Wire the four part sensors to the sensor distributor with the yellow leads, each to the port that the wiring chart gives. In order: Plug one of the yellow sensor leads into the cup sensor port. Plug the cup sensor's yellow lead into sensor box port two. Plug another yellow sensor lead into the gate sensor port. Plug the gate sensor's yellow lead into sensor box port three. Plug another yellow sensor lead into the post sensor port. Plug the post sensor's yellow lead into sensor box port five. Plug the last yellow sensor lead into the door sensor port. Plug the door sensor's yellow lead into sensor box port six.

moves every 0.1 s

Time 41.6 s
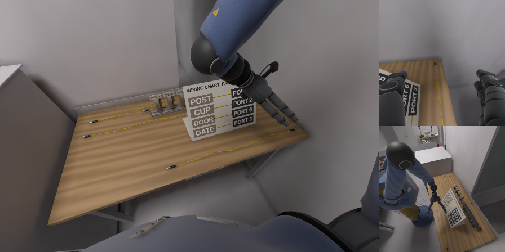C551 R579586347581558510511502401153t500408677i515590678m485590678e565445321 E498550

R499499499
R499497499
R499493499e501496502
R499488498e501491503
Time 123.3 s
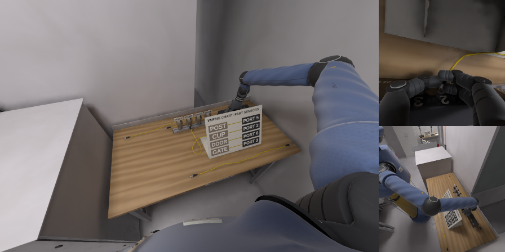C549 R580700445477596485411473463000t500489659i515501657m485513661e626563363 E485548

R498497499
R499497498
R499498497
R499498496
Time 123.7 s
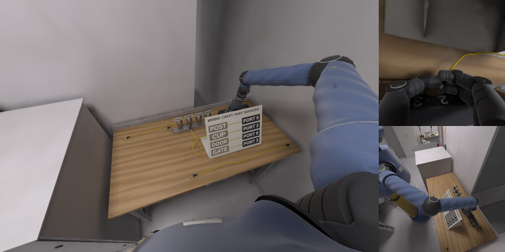C549 R580700444477596485411473463000t500489659i515501657m485513661e627562363 E485548

hold
hold
hold
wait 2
R501499498
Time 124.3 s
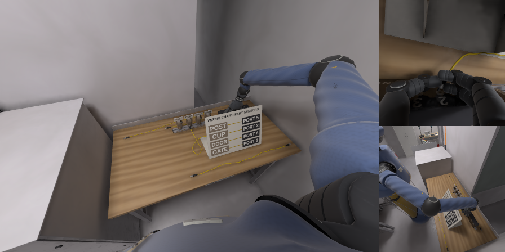C549 R580700444477596485411473463000t500489659i515501657m485513661e627562362 E485548

hold
R500498498
hold
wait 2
R499498500
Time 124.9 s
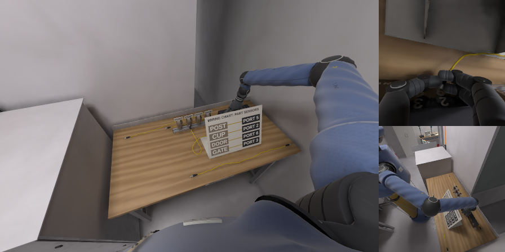C549 R580700444477596485411473463000t500489659i515501657m485513661e628562362 E485548

R499498501
R498498501
R498498501
R498498501
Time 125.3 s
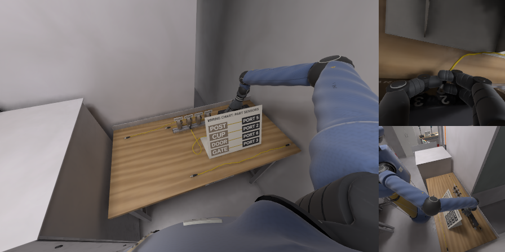C549 R580700445477596485411473463000t500489659i515501657m485513661e626563363 E485548

R499498498
hold
hold
R499498499
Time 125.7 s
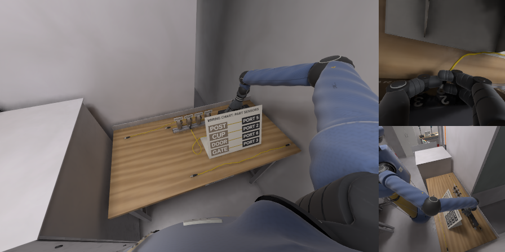C549 R580700445477596485411473463000t500489659i515501657m485513661e627563363 E485548

hold
hold
R501498496
R501498494
R501498495
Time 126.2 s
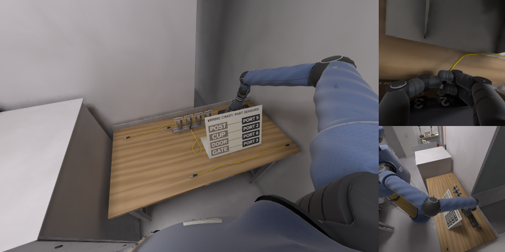C549 R581700444477596485411473463000t500489659i515501657m485513661e628562362 E485548

R500498497
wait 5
R499498499
hold
hold
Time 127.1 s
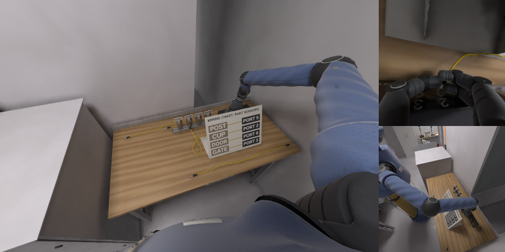C549 R581700444477596485411473463000t500489659i515501657m485513661e628562362 E485548

hold
R499497498
hold
R499497500
R498497502
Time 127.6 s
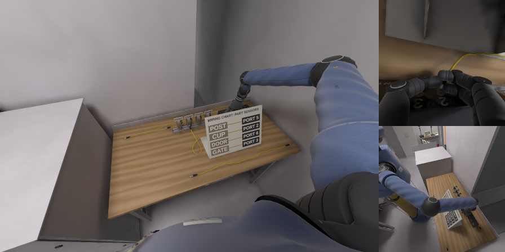C549 R580700444477596485411473463000t500489659i515501657m485513661e628562362 E485548

R498497504
R498498504
R497498504
R497496506
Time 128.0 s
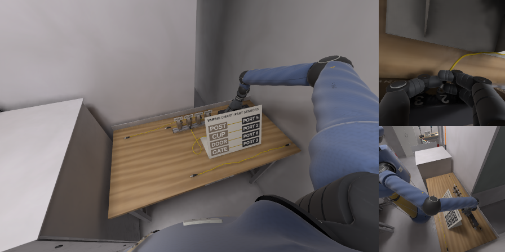C549 R580700446477596485411473463000t500489659i515501657m485513661e626563364 E485548

R497496508
R496495510
R495494512
R499499500500500500500
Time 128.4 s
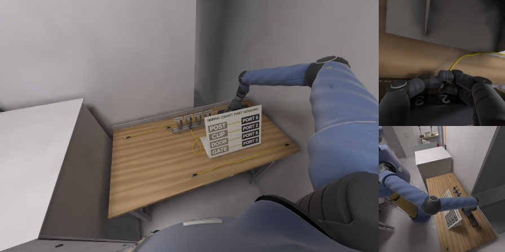C549 R580700447477596485411473462000t500490659i515501657m485514662e624564365 E485548

hold
hold
hold
hold
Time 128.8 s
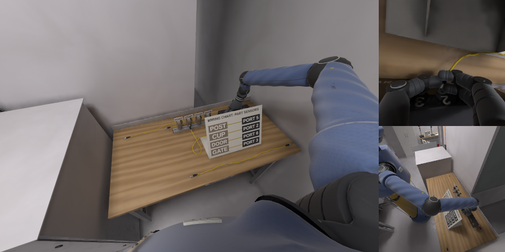C549 R580701445477596485411473463000t500489659i515501657m485513661e626563363 E485548

hold
R497497501
R497497500
R498497498
R498497497
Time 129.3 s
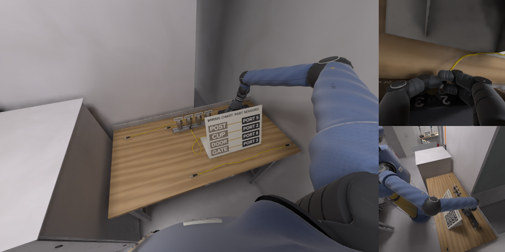C549 R580700445477596485411473463000t500489659i515501657m485513661e626563363 E485548

R499497497
hold
hold
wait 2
R500498497
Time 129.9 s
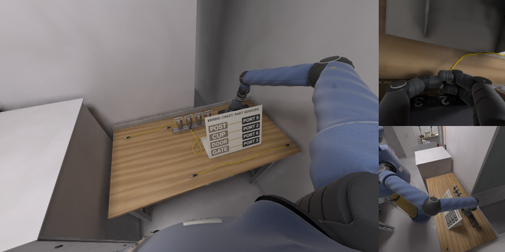C549 R580700445477596485411473463000t500489659i515501657m485513661e627563363 E485548

hold
hold
hold
hold
R499498500
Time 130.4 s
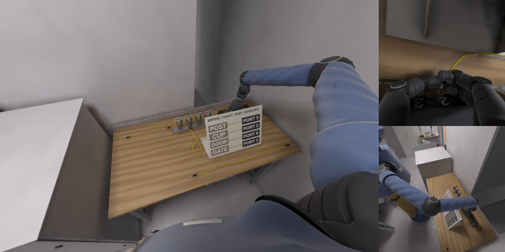C549 R581700444477596485411473463000t500489659i515501657m485513661e627563363 E485548

R499498501
R498498501
R498498501
R498498502
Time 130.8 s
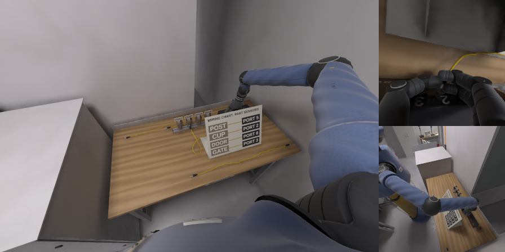C549 R580700445477596484411473463000t500489659i515501657m485513661e626563363 E485548

R500498498
hold
hold
hold
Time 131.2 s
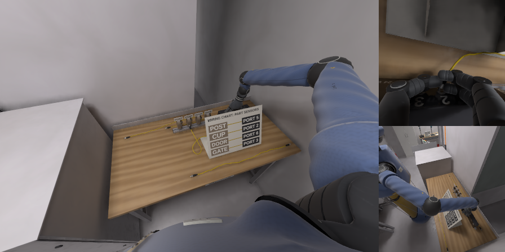C549 R580700445477596485411473463000t500489659i515501657m485513661e626563363 E485548

hold
hold
R500498496
R501498494
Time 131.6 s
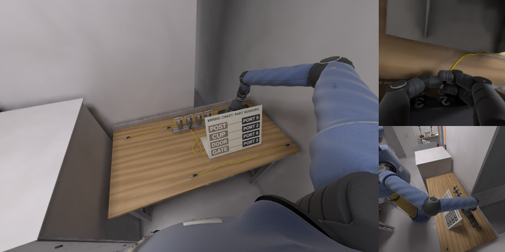C549 R581700444477596485411473463000t500489659i515501657m485513661e627563363 E485548

R501498495
hold
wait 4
R498498499
hold
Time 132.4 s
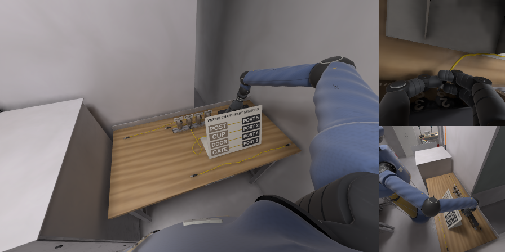C549 R581700444477596485411473463000t500489659i515501657m485513661e628563362 E485548

hold
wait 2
R499496498
R498495499
R498496502
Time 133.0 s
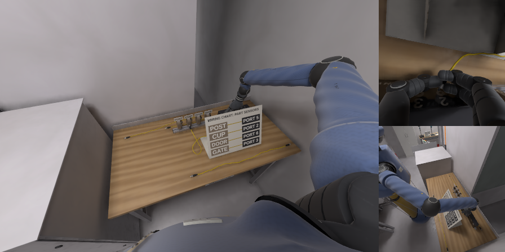C549 R580700444477596485411473463000t500489659i515501657m485513661e628563362 E485548

R498498504
R497499504
R497498504
R497496506
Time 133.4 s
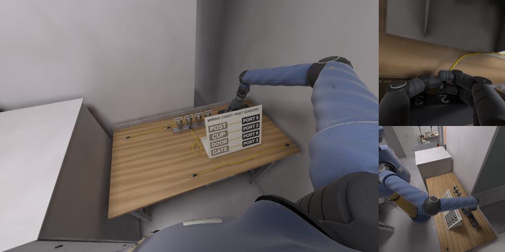C549 R580700445477596484411473463000t500489659i515501657m485513661e626563364 E485548

R497496508
R496495511
R495495513
R499499499500500500500
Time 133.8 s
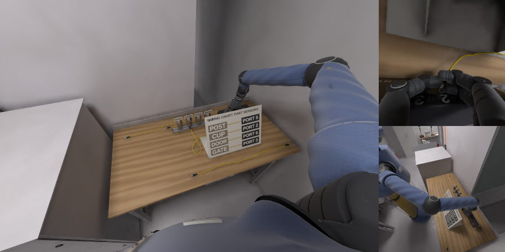C549 R580700447477596484411473463000t500490659i515501657m485514662e624564366 E485548

hold
hold
R498497501
hold
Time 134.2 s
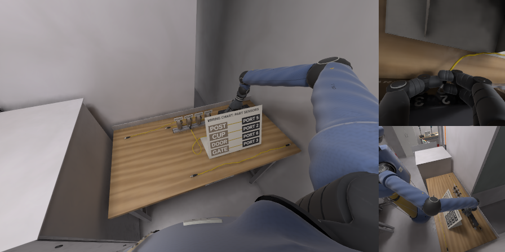C549 R580700445477596484411473463000t500489659i515501657m485513661e626564363 E485548

hold
R498497500
R498497499
R499497498
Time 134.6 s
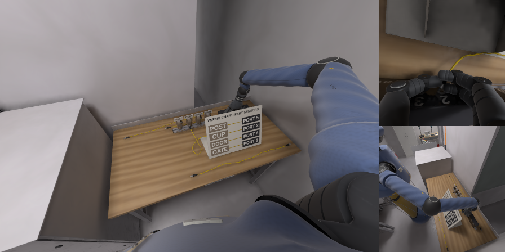C549 R580700445477596484411473463000t500489659i515501657m485513661e626564363 E485548

R499497497
hold
hold
R500498498
hold
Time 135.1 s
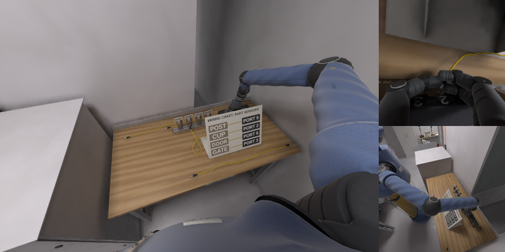C549 R580700445477596484411473463000t500489659i515501657m485513661e627563363 E485548

hold
hold
hold
R500498498
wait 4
R499496488502498499500
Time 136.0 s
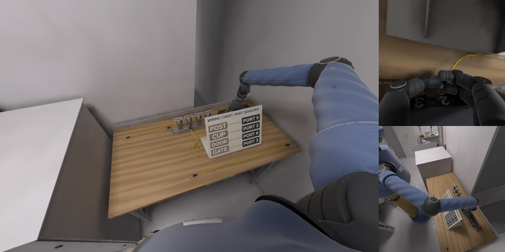C549 R581700444478596484411473462000t500489659i515501657m485513661e627563363 E485548

R499493479504495497500
R496492479506492495500
R489493484507489493500
R485495489507488492500
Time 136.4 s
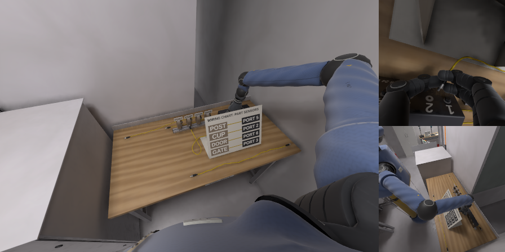C549 R578698437488599492416485449000t500489659i515501657m485513661e633559359 E485548

R484497492507488492500
R486502494506489492500
R489508494505490493500e487500510
R493518495503494496500e487505508
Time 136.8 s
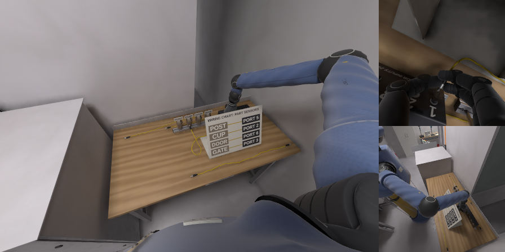C549 R573701435499600499424499435000t500489659i515501657m485513661e631557361 E485548

R497525497
R499525498
R500520499501500500500
R500510498
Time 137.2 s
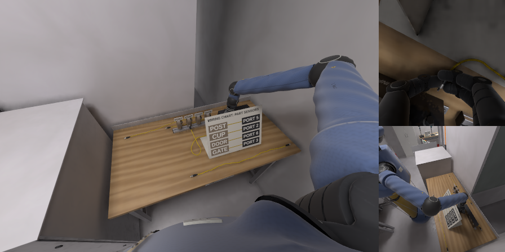C549 R573712434500600499424500435000t500489659i515501657m485513661e627562362 E485548

R499501498
hold
hold
hold
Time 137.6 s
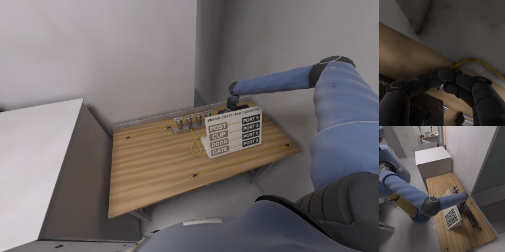C549 R573712435500600500424500435000t500489659i515501657m485513661e627563363 E485548

R500501499
R500503499
R499503499
R499498498t500512491i500497498m500484492
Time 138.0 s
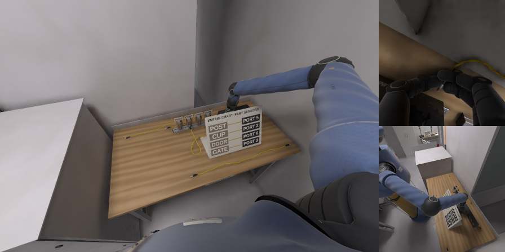C549 R573712435500600500424500435000t500489659i515501656m485513661e627563363 E485548

hold
Rm500484493
hold
R500498499
hold
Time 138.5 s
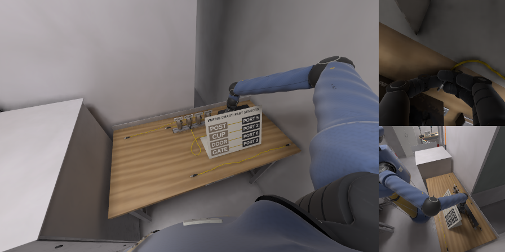C549 R573712434500600500424500435000t500489659i515501656m485513661e627563363 E485548

Rt500508495i500498499m500490496
Rt500502499i500499500m500497499
Rt500499500i500501500m500501500
Rt500498500i500503500m500502500
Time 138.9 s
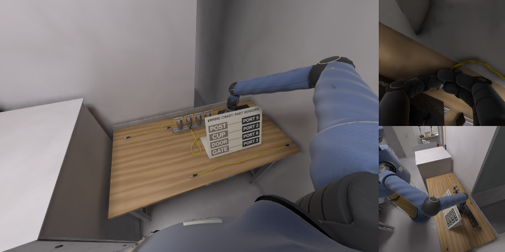C549 R573712435500600500424500435000t500488660i515501657m485514661e627563363 E485548

Rt500497499i500504500m500503500
Rt500495499i500509501m500505499
R499498498t500488500i500518503m500511499
Rt500491500i500516503m500507499
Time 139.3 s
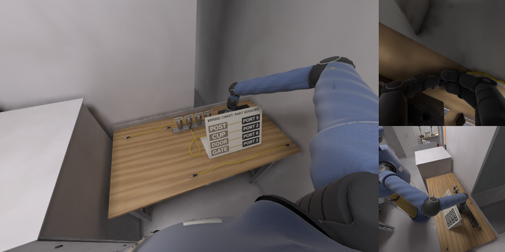C549 R573712434500600500424500435012t500481659i515511658m485520661e627563362 E485548

Ri500511502m500503499
Ri500505501
Rm500499500
hold
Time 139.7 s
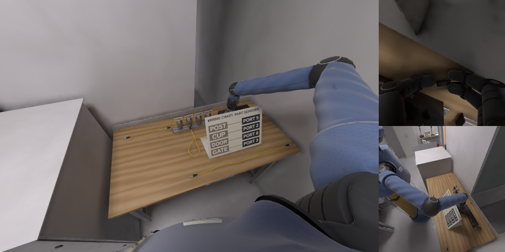C549 R573712434500600500424500435025t500476659i515522660m485523660e628563362 E485548

R499497499
R499493499
R499489500
R498484500
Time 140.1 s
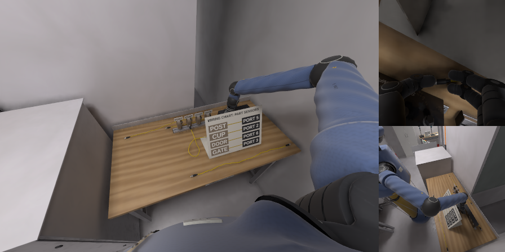C549 R573710435500600500424500435024t500476659i515522660m485523660e628562362 E485548

R497479501
R497474502
R497472501
R497473501
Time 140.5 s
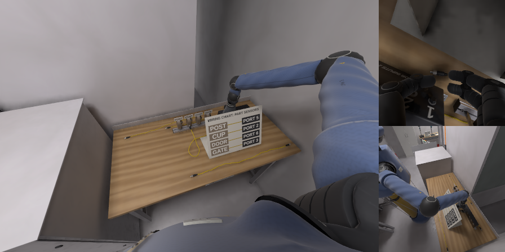C549 R572700436500600500424500435024t500476659i515522660m485523660e630557361 E485548

R497478501
R498488500e496495503
hold
hold
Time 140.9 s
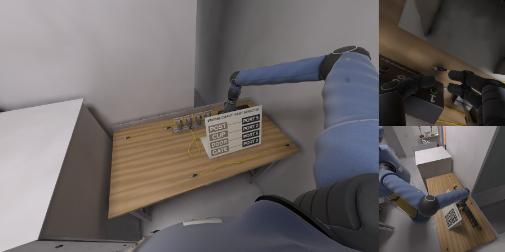C549 R572695436500600500424500435024t500476659i515522660m485523660e630554361 E485548

hold
hold
hold
R498498499
hold
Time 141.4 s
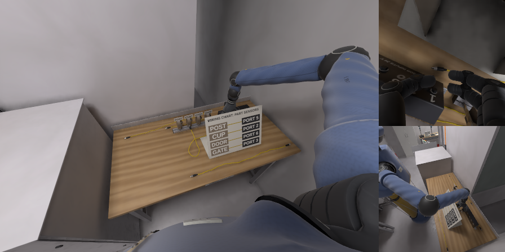C549 R571695436500600500424500435024t500476659i515522660m485523660e630554361 E485548

hold
R504506502500504500500
R510514505500509500500
R513520507501512499500
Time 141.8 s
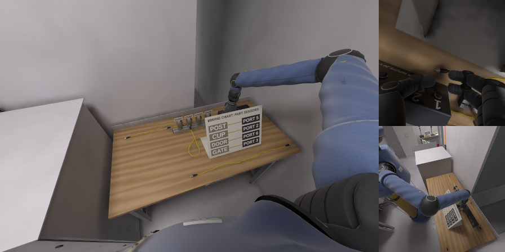C549 R574700438500600500419500442024t500476659i515522660m485523660e629557362 E485548

R512522508501512499500
R508522505501508500500
R505520501501504500500
R502516499501502500500
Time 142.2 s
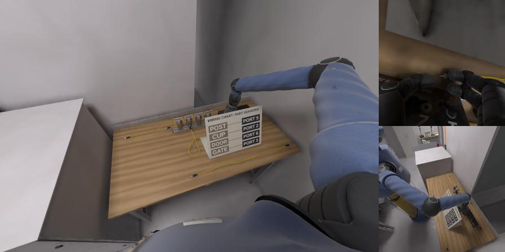C549 R578710440500600500413500451024t500476659i515522660m485523660e627564362 E485548

R500513498e493510504
R499507499e493504504
R498501498e495502503
R494497496500499500500e497503501
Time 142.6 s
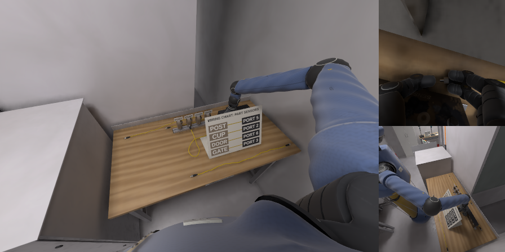C549 R577713440500600500413500451024t500476659i515522660m485523660e626565363 E485548

R490498492500498500500
R487499490500497500500
R485498490500497500500
R484498489500496500500
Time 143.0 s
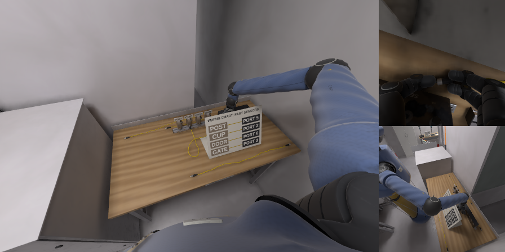C549 R571713437500600500415500447024t500476659i515522660m485523660e626565363 E485548

R485498489500496500500
R487498490500497500500
R489499492500498500500
R494499495
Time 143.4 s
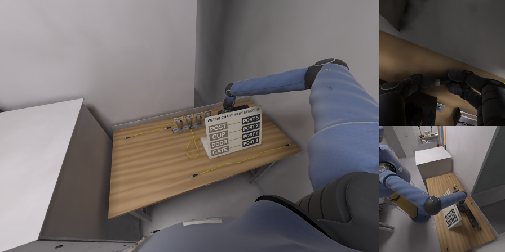C549 R566713433500600500417500444024t500476659i515522660m485523660e625565364 E485548

R498497497
R500490498
R500483499e501492500
R499476499e502487499
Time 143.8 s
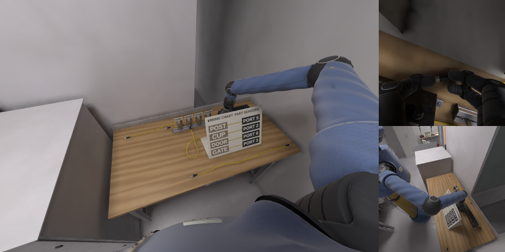C549 R567708433500600500417500444024t500476659i515522660m485523660e626563363 E485548

R499471498
R499472497
R500478497
R500487498
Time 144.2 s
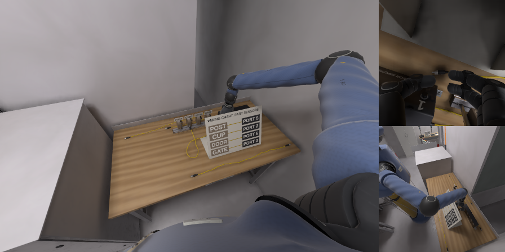C549 R567699432500600501417500444024t500476659i515522660m485523660e630558362 E485548

hold
hold
hold
hold
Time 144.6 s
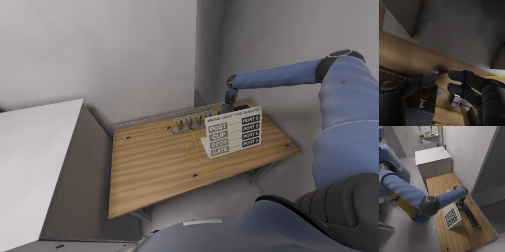C549 R567699432500600500417500444024t500476659i515522660m485523660e629557361 E485548

hold
R504505504500499500500
R508512509500497500500
R509517510500496500500
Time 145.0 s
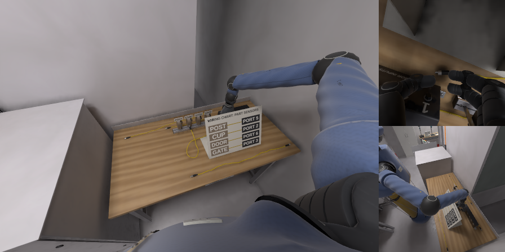C549 R569702436500600500419500441024t500476659i515522660m485523660e628559362 E485548

R509518509500497500500
R506518505
R502516501
R500514498e493510504
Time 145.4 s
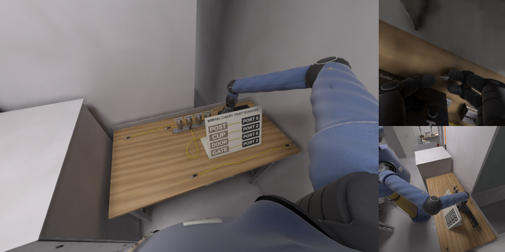C549 R571711437500600499420499440024t500476659i515522660m485523660e625564363 E485548

R499510498e493506504
R499504499e495505503
R499500498
R494499494
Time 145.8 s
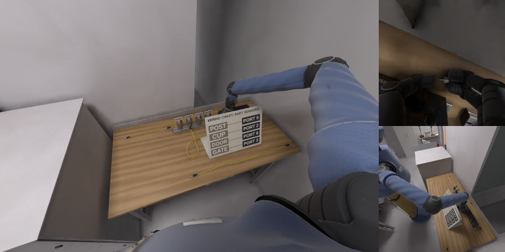C549 R571713437500600500420500440024t500476659i515522660m485523660e624564364 E485548

R488498490
R485498487500501500500
R484498486
R485498487500501500500
